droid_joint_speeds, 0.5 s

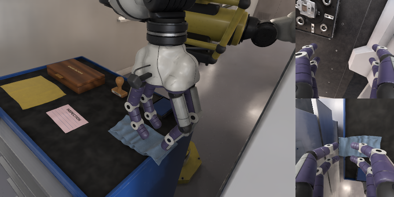R joints 105 -8 -97 39 110 -90 151, 854 111 61, 3 11 -99, -24 -96 -12, 42, tips 29 -34 235, 29 34 234, -29 34 235, -29 -34 235. L joints 2 114 2 87 -66 95 -91, 517 868 134, 0 0 -100, 0 -100 0, 202, tips 29 117 235, 29 -117 234, -29 -117 234, -29 117 234. Torso joints 549. Camera 1250 206 417, -79 -29 -54, -40 91 10

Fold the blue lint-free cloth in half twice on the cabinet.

[-0.05, -0.03, 0.01, -0.03, -0.03, 0.08, 0.03, 0.79, 0.000, 0.000, 0.000, 0.000, 0.000, 0.000, 0.000, 0.000, 0.000, 0.000, 0.000, 0.000, 0.00, 0.00, 0.00, 0.00, 0.00, 0.00, 0.00, 0.00, 0.000, 0.000, 0.000, 0.000, 0.000, 0.000, 0.000, 0.000, 0.000, 0.000, 0.000, 0.000, 0.000]
